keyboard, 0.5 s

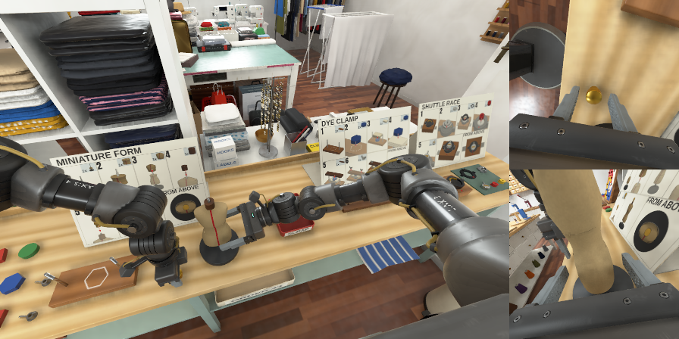R -98 568 319, -94 26 -23, -24 0 97, 91. L -224 629 222, 0 100 0, -27 0 96, 50. Base. Camera 655, 0 69 72, 100 0 0

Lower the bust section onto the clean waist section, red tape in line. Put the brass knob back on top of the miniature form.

R> a16 f1 s4 L> f1
